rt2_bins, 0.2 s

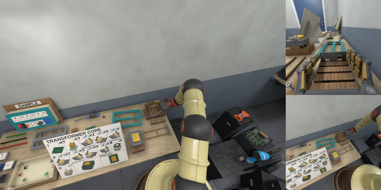R 596 2 815, -4 98 -19, 100 4 0, 103. Base. Camera 56 170 1675, 64 -15 -75, -22 -97 0

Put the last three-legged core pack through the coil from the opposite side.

0 128 129 128 128 128 128 57 128 128 128
